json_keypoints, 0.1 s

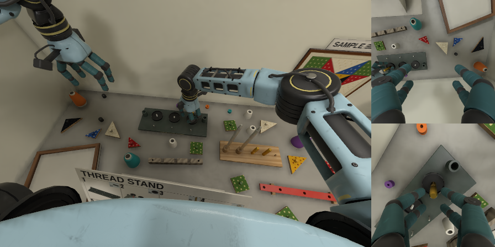R 496 23 67, 0 0 -100, -76 -65 0, 28, tips 18 -22 131, 19 22 131, -19 22 131, -19 -22 131. L 434 317 313, 0 -1 -100, 13 99 -1, 80, tips 18 48 131, 19 -48 131, -19 -49 131, -19 48 131. Base. Head 5 59. Camera 122 8 621, 51 4 -86, 9 -100 0
{"right": {"points": [496.4, 23.5, 186.5, 514.6, 38.8, 66.5, 478.3, 7.7, 66.5], "thumb": [18.2, -22.0, 130.6], "index": [18.6, 22.0, 131.3], "middle": [-18.6, 21.9, 130.9], "ring": [-18.6, -22.1, 130.8]}, "left": {"points": [434.0, 317.4, 432.8, 440.7, 366.6, 312.5, 427.9, 266.9, 313.1], "thumb": [18.1, 48.2, 130.8], "index": [18.6, -48.4, 130.9], "middle": [-18.6, -48.5, 131.0], "ring": [-18.6, 48.4, 131.2]}, "base": [0.0, 0.0, 0.000], "head": [0.085, 1.028]}

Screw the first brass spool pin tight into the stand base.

{"right": {"points": [496.5, 22.5, 185.9, 514.0, 38.5, 65.9, 478.8, 6.2, 66.0], "index": [18.6, 22.1, 131.2], "middle": [-18.6, 22.0, 130.9], "ring": [-18.6, -22.1, 130.7]}, "left": {"points": [433.9, 317.5, 432.8, 440.6, 366.9, 312.5, 427.9, 266.8, 313.0], "thumb": [18.2, 48.4, 130.8], "middle": [-18.6, -48.5, 130.9], "ring": [-18.6, 48.4, 131.1]}, "base": [-0.1, 0.0, 0.000]}
